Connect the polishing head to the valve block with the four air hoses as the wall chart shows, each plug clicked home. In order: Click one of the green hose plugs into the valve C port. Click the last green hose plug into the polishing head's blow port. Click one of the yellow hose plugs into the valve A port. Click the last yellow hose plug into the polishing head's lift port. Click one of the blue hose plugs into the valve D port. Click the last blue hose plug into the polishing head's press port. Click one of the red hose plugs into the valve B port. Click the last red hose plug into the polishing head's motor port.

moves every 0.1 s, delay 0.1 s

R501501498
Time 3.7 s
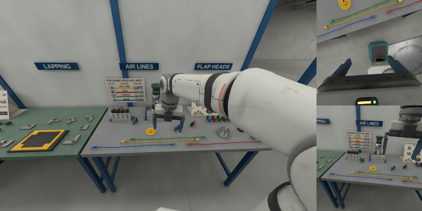C533 R508596341498600500599502483110e544521253 E509533

B500500505
R502500499 B500500518
R501500499 B500500538
B501500561
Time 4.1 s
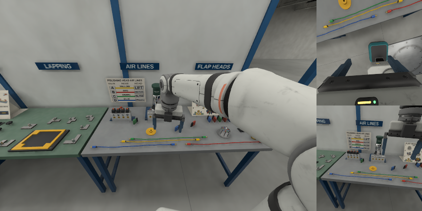C533 R508596340498600500599501483110e544521253 E509533

B505502581
R498499495 B509504594
R498501499 B512506597
B511507590
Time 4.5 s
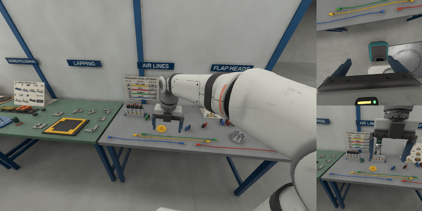C533 R508596341498600501599502483110e545521254 E509533

B503501564
B496499550
R500495484 B501501538
B507503528
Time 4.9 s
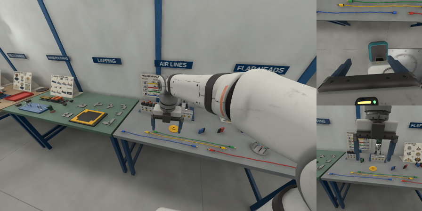C534 R504597337497600500598503483110e537522246 E509533

B507501525
B515503527
B526505529
B536506531
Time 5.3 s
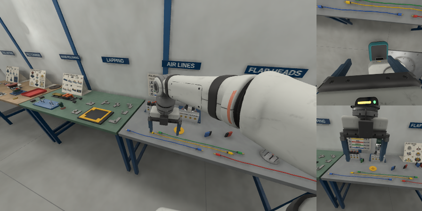C534 R503595334498600501599502483110e541522244 E509533

B536504536
B542504538
B549503542
B548502544
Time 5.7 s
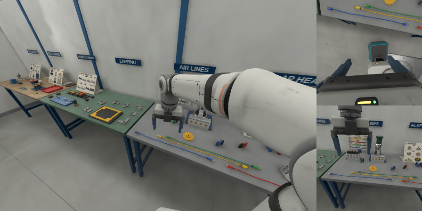C533 R508596341498600500599502483110e543521251 E509533

B542501548
B546504543
R483505508 B538505529
B529502519
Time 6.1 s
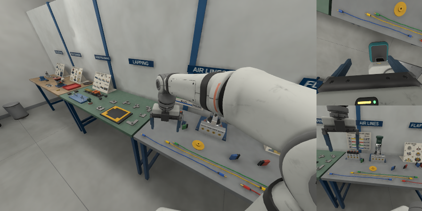C533 R504596341499600500599501483110e540521253 E509533

R507494490 B521502513
B512505499
R496502503
hold
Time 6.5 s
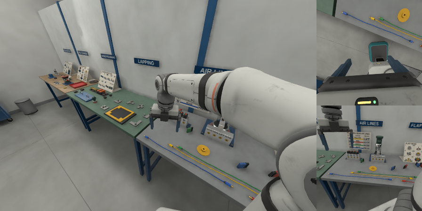C533 R504596341499600500599501483110e539521255 E509533

hold
hold
hold
hold
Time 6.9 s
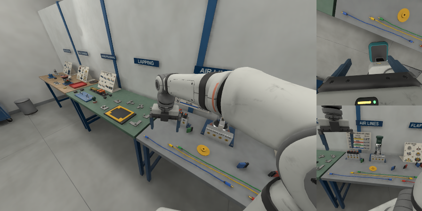C533 R504596342498600500599502483110e539521256 E509533

hold
hold
hold
hold
B500500500 E499501
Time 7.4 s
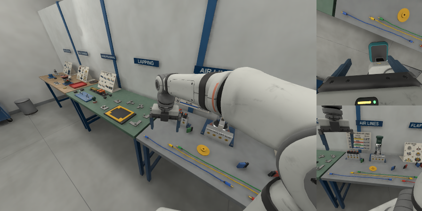C533 R504596342498600500599502483110e538521256 E509533

E483511
E456529
E427548
E414557
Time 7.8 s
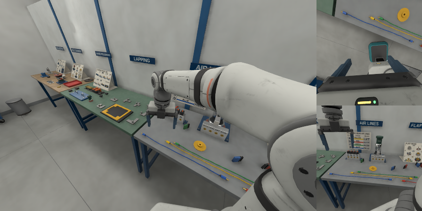C535 R497595342498600500599502489110e536520260 E505535

E423550
hold
hold
hold
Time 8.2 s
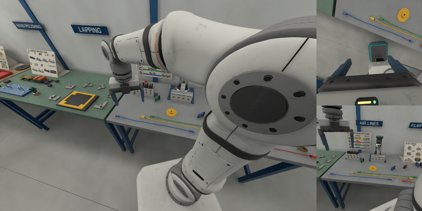C547 R460591338498600499598502521110e524515272 E487547

hold
hold
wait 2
R500501500
R500506500e500506500
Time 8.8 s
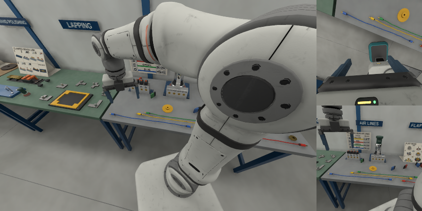C548 R457590337498600499597502524110e523515273 E485548

R500515500e500515500
R500522500e500521500
R500525500e500522500
R500525500e500521500
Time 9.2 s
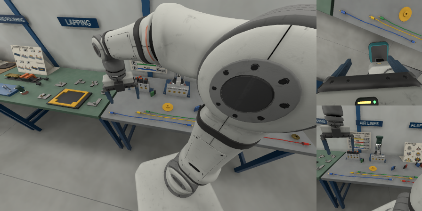C548 R457591337498600499597502524110e523514273 E485548

R500521500e500521500
R500514500e501521499
hold
hold
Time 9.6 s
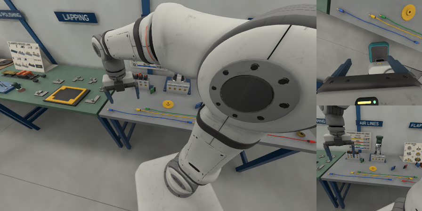C548 R457590337499600499597502524110e523514273 E485548

hold
hold
hold
R503507506502496500460
R506515514503492501460
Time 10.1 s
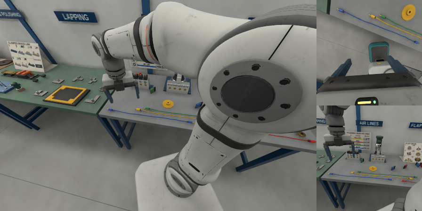C548 R457590337498600499597502524110e523515273 E485548

R508524523505488502460
R510529528506485503460
R511532530507483503460
R512534532507483504460
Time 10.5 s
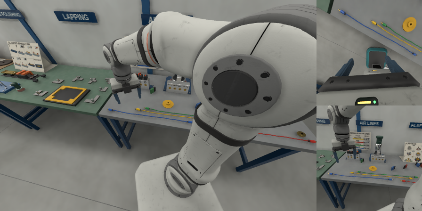C548 R460599346495600505592502540091e522515275 E485548

R511534532507482504460
R511534531507482504460
R510534531507482505500
R510535532507482506500
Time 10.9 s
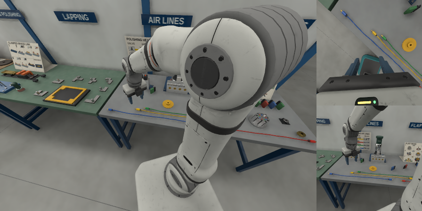C548 R465614359487598512578502562055e518516281 E485548

R510535531506482506500
R510535530505483506500
R509536528505483507500
R508537527505482507500
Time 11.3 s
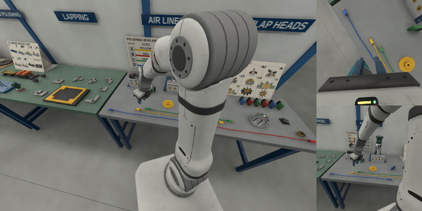C548 R469629372475596515559503581033e515518293 E485548

R508538524505482507500
R507539522504483507500
R506538518503484507500
R504535514502485506500
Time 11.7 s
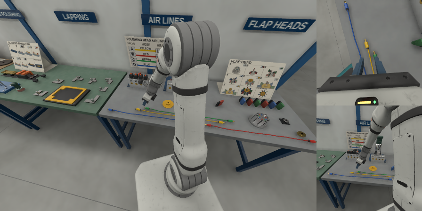C548 R473645383461591512536503593033e513524312 E485548

R502527509502488505500
R501519505502492503500
R501509502501496502500
hold
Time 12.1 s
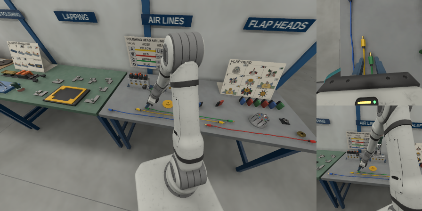C548 R474657387453588507519502598033e513531325 E485548

hold
hold
hold
hold
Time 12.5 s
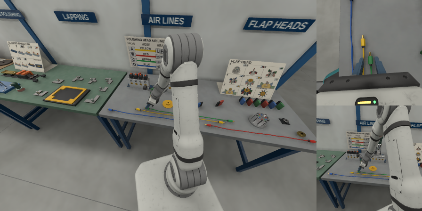C548 R474658387452588507518502598033e514532326 E485548

R501506502500500499495
R501513503500501499500
R501517503
R501516502
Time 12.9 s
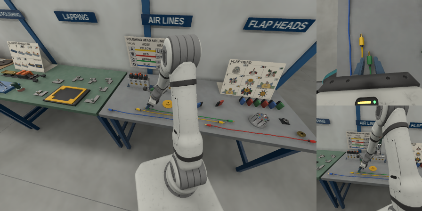C548 R474661388453588507519502598028e513533328 E485548

R500512501
R500509501
R500504500
hold
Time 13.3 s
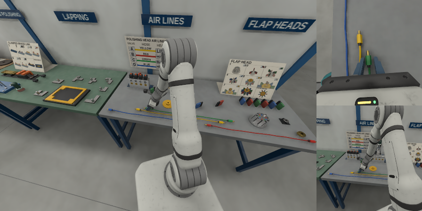C548 R474666388453588507519502598028e513536332 E485548

hold
R500500500
R500500500500500500473
hold
hold
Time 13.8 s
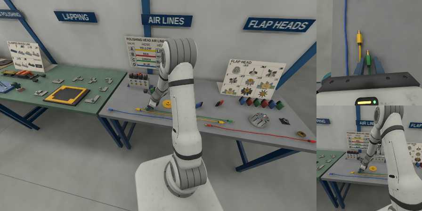C548 R475666388453588507519502598026e512536333 E485548

hold
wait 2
R500498500
R498489501500502500500
R495477503500504500500
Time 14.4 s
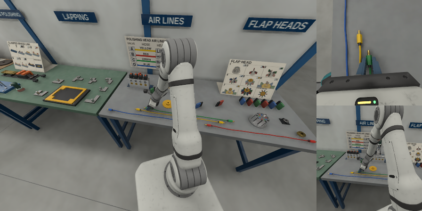C548 R474666388453588507519502598017e513536332 E485548

R488466509500509500500
R481461516500514500500
R475463525500517500500
R472467531500519500500
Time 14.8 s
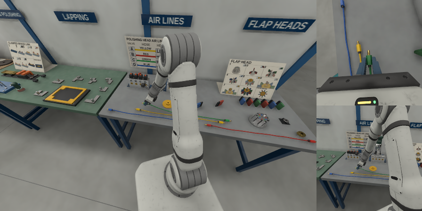C548 R470653392455588513531502595017e511531324 E485548

R471471536500520501500
R472473538501520501500
R475477535501519500500
R478481531500519500500
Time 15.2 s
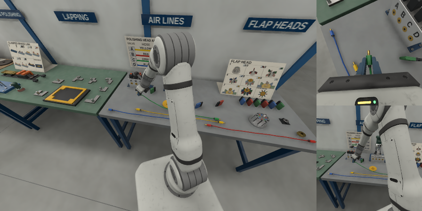C548 R458641407460588525557502582017e506531323 E485548

R482485525500520501500
R485488521500520501500
R488490518500520500500
R489492516500520500500
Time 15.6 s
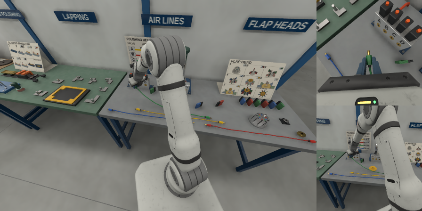C548 R449634419468588535577503563017e501533324 E485548

R491493514501519500500
R493494511500519500500
R493495510500520500500
R494495510500520500500
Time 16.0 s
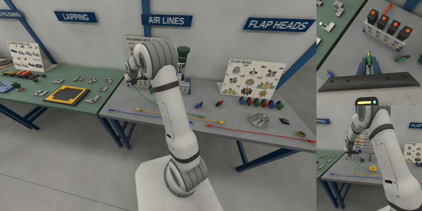C548 R445631425480588543592502539017e496536326 E485548

R495496509500520500500
R496497509500520501500
R497499510500519500500
R498503511500519500500
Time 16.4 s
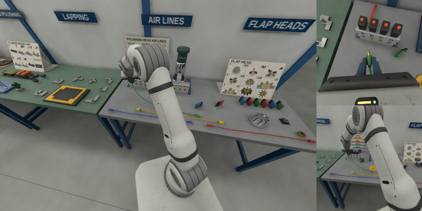C548 R443629429493588547599503511017e491539328 E485548

R501508515501519500500
R506515517501518500500
R514528519500512500500
R521539521500505500500
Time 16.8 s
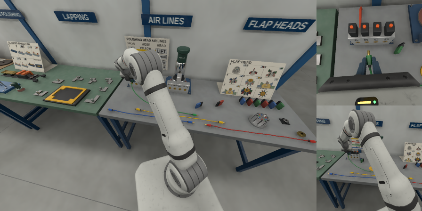C548 R444633436506588547599502483017e486547334 E485548

R522543519
R517540515500499500500
R510531509
R505521506500499500500
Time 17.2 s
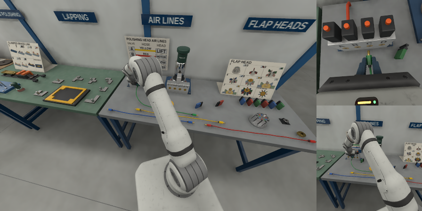C548 R452650444508588547598502479017e486555342 E485548

R502510502
R501503500
hold
hold
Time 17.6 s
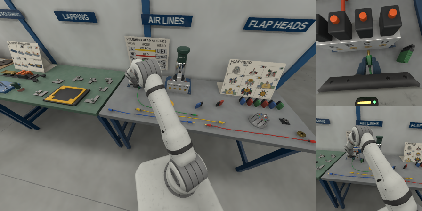C548 R453656445507588547598502480017e486558345 E485548

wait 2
R500499501
R500500503
R500500505
R501500505
R501499505
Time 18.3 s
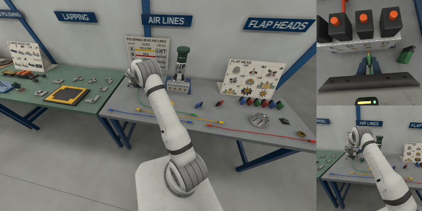C548 R453656446507588547598502480017e486559345 E485548

R501500505
R501500506
R501500506
R501499506
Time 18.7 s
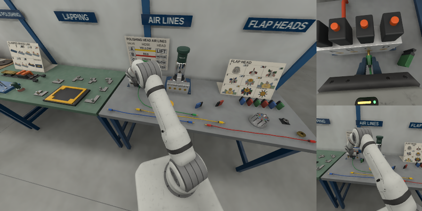C548 R454656449507588547598502480017e487561347 E485548

R501499507
R501499508
R501499507
R501499508
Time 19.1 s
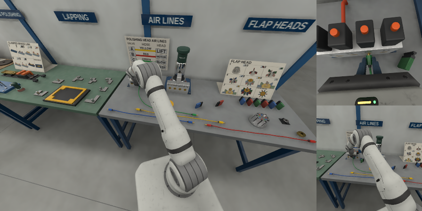C548 R454656451508588546598502480017e487563348 E485548

R501499510
R502499511
R502500511
R502500512
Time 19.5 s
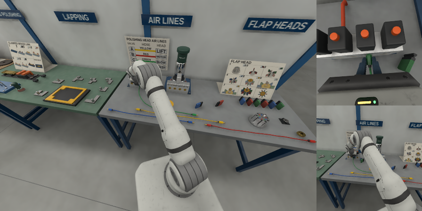C548 R454656453508589545598502480017e487564350 E485548

R500500501501500500500
hold
hold
hold
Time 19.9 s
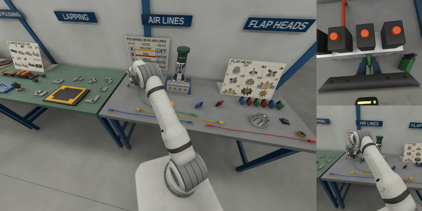C548 R454656452508589546598502480017e487564349 E485548

hold
hold
R499499500501499501500
R499499499
R499499499501500500500
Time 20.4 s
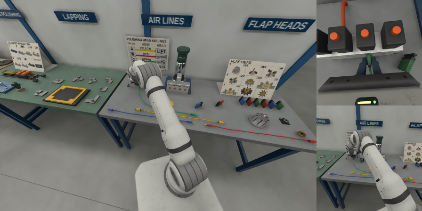C548 R454656452508588546598502480017e487564349 E485548

hold
hold
R499499499500499500516
hold
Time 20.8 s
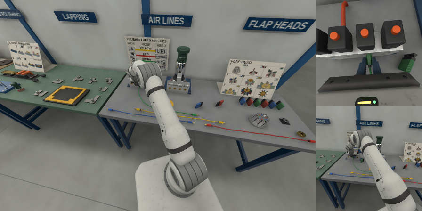C548 R454656452508588547598502480017e487563348 E485548

hold
hold
R500498499
R500489496
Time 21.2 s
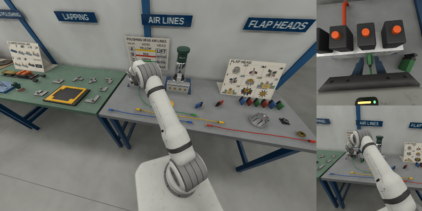C548 R454656452507588547598502481033e487563348 E485548

R500478492500501500500
R505471481500506500500
R512472470500511500500
R527481466500515500500
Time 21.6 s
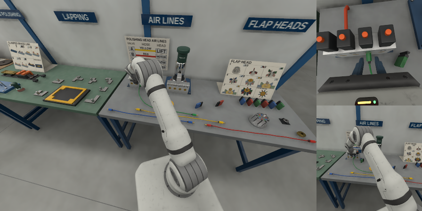C548 R455648448509588547597502477033e488557344 E485548

R541492467500516500500
R548499470500517500500
R549500470500517500500
R550500470499517500500
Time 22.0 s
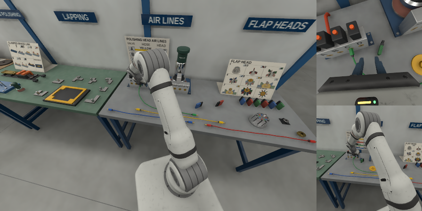C548 R470643434519588544590503456033e493544335 E485548

R551501469499517500500
R551501469499517500500
R549500469500517499500
R549499470500517499500
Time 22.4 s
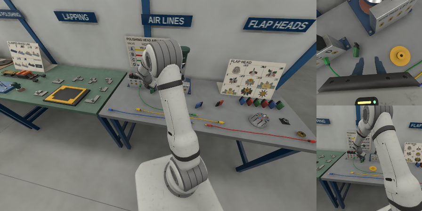C548 R491643422528588538576503436033e502536329 E485548

R550500469499517500500
R550500469499517500500
R550500469500517499500
R549500469500517499500
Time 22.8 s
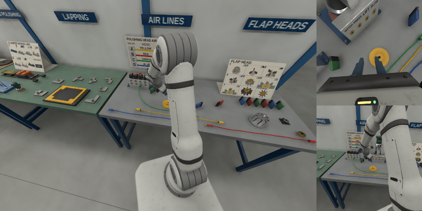C548 R512643409537588529558503419033e510530323 E485548

R549500469499517500500
R549500469499517500500
R549500469500516500500
R548500469500516499500
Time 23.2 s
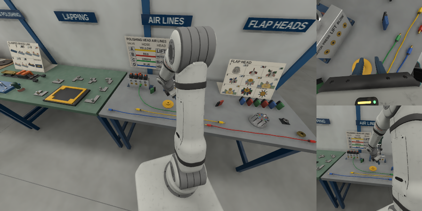C548 R533643395543588519536502407033e518526317 E485548

R548501469500517499500
R547507470500517500500
R545514471500517500500
R537523475499515499500
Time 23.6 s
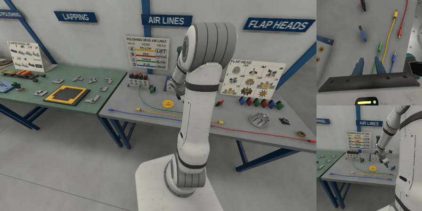C548 R554645382546588509513503401033e525524313 E485548

R528529480499514499500
R517526488500510500500
R509519493500507500500
R503510497
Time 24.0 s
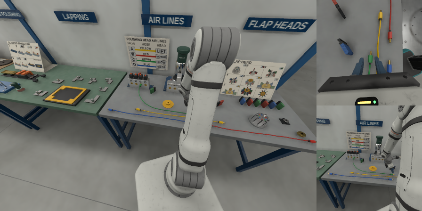C548 R567655373547588499493502400033e531527319 E485548

hold
hold
hold
hold
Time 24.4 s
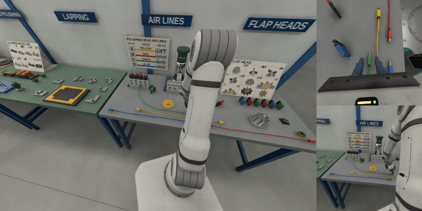C548 R568658373547588497490502401033e532529322 E485548

R500505500500505500500
R500511501500510500500
R499516502500509500500
R499517502500506500500
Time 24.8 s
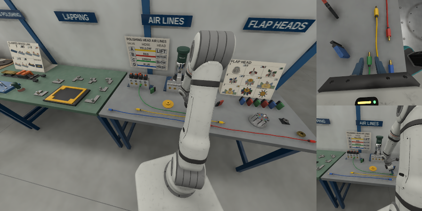C548 R568660373547588494483502401033e532530325 E485548

R500513500
R501509500
R500505499
hold
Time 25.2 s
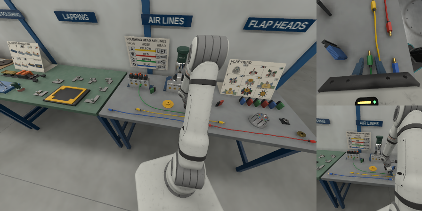C548 R568666373547588491478502402033e533534330 E485548

hold
hold
R500500500500500500468
hold
hold
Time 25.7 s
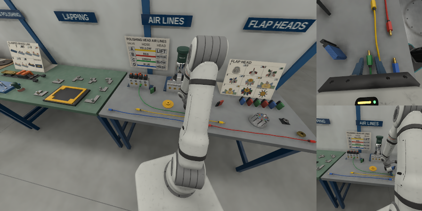C548 R567666373547588491478502402032e533534330 E485548

hold
hold
hold
R501493500
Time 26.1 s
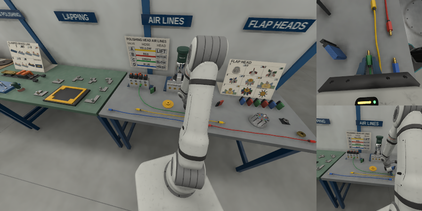C548 R567666373547588491478502402017e533534330 E485548

R501482500500499500500
R501469500500497500500
R502457501500495500500
R502450505500493500500
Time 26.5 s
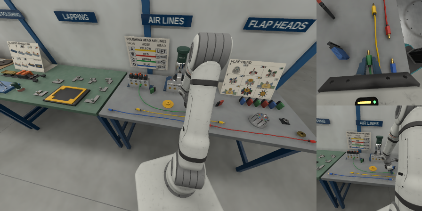C548 R568659373547588492480502402017e532531325 E485548

R502447510500490500500
R499455519500486499500
R496468530500483499500
R494481539500481500500
